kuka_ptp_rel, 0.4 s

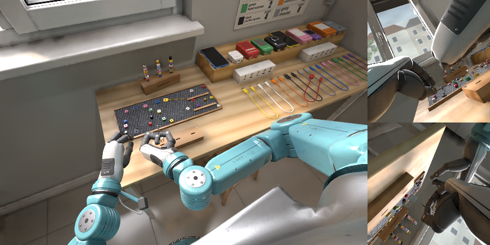R joints 45 35 -88 129 -41 -84 -3, 460 -116 86, 84 -49 -21, 48 87 -11, 0, tips 18 39 106, 19 51 108, 7 45 65. L joints 12 16 -46 109 -59 -21 80, 485 -26 59, 64 -49 -59, -60 15 -78, 2, tips 15 -38 124, 21 -55 125, 4 -56 125. Torso joints 228. Base. Camera 166 -36 523, 52 -29 -80, -49 -87 0

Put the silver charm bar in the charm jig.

R: PTP_REL {A1 -0.33, A2 -0.37, A3 -0.37, A4 -0.72, A5 -1.33, A6 -0.22, A7 0.06}
